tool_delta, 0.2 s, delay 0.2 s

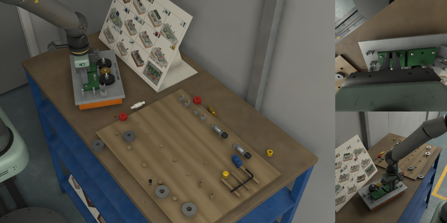R -286 966 1131, 0 100 0, -23 0 97, 8. Base. Camera 1040, 0 71 71, 100 0 0

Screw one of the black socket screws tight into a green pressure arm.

R500501500500500537492 B500500500
